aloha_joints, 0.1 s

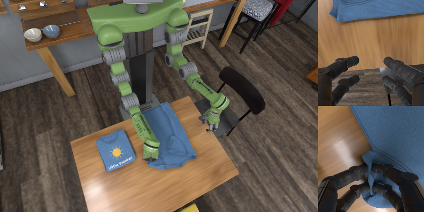R joints -1 16 43 41 44 -125 -19, 598 -193 15, 0 0 -100, 44 90 0, 0, tips 18 -9 145, 18 7 143, -18 7 143, -18 -8 144. L joints 0 12 82 18 49 -133 38, 605 202 170, 10 0 -99, -98 18 -10, 40, tips 18 28 147, 18 -28 146, -18 -28 146, -18 28 146. Torso joints 637. Base. Camera 863 -344 1205, -43 27 -86, 44 90 6
[0.007, 0.203, 1.424, 0.317, 0.857, -2.329, 0.670, 0.32, 0.018, 0.028, 0.147, 0.018, -0.028, 0.146, -0.018, -0.028, 0.146, -0.018, 0.028, 0.146, -0.009, 0.279, 0.755, 0.723, 0.769, -2.187, -0.336, 0.00, 0.018, -0.009, 0.145, 0.018, 0.007, 0.143, -0.018, 0.007, 0.143, -0.018, -0.008, 0.144, 0.637, 0.000, 0.000, 0.000]

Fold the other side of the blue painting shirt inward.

[0.007, 0.199, 1.428, 0.318, 0.858, -2.330, 0.671, 0.32, 0.018, 0.028, 0.147, 0.018, -0.028, 0.146, -0.018, -0.028, 0.146, -0.018, 0.028, 0.146, -0.010, 0.277, 0.786, 0.713, 0.798, -2.224, -0.320, 0.00, 0.018, 0.013, 0.133, 0.018, -0.022, 0.126, -0.018, -0.022, 0.125, -0.018, 0.023, 0.125, 0.637, 0.000, 0.000, 0.000]
